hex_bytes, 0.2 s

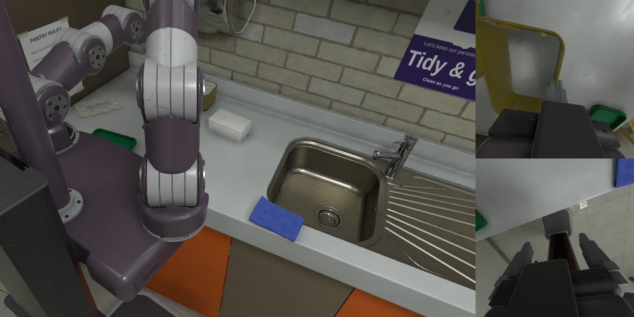R -101 626 700, 0 100 0, 85 0 -52, 94. L -197 771 1093, 1 100 3, -17 3 -98, 2. Base. Camera 833, 7 67 74, 99 -11 0

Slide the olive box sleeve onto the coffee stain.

80080080080080080000083B8407F480F8017ECFFF800800800
